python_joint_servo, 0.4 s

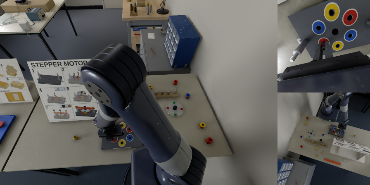R joints -56 42 113 0 25 56, 247 277 46, 0 -1 -100, 0 -100 1, 11. Torso joints 590. Base. Head -3 53. Camera 14 150 758, 60 -4 -80, -6 -100 0
arm.servo_j([-0.977, 0.729, 1.976, -0.005, 0.445, 0.979])
arm.gripper.move(0.011)
torso.move(0.590)
base.move(0.000, 0.000, 0.000)
head.move(-0.061, 0.924)

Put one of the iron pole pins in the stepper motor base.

arm.servo_j([-0.979, 0.730, 1.976, -0.006, 0.445, 0.982])
arm.gripper.move(0.022)
head.move(-0.059, 0.924)
